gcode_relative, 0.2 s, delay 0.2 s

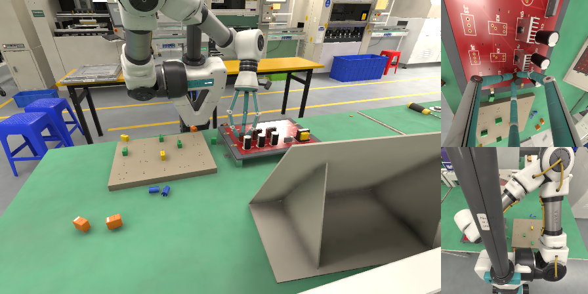R 366 99 36, 33 -18 -93, 82 -44 38, 14, tips 0 -11 200, 13 5 202, -14 6 202. Base. Camera 982 -176 398, -81 26 -53, 30 95 0

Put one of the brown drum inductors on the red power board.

G91 G1 X0.0 Y0.0 Z0.0 A0.0 B0.0 C0.0 S0.4
